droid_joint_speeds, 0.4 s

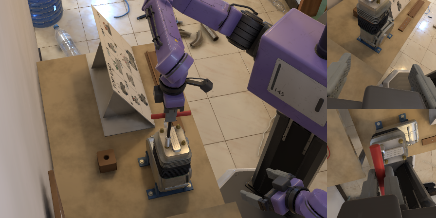R joints 134 56 67 112 78 117 -128, 436 -226 456, 0 0 -100, -63 -78 0, 13. L joints 106 65 70 124 -27 -53 -47, 395 63 365, -10 -80 -59, -99 13 0, 94. Torso joints 825. Base. Camera 1100 269 1592, -47 -37 -80, -66 75 5

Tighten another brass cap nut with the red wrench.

[0.02, -0.02, -0.02, 0.01, 0.02, -0.03, -0.53, 0.88, 0.00, 0.00, 0.00, 0.00, 0.00, 0.00, 0.00, 0.00, 0.000, 0.000, 0.000, 0.000]
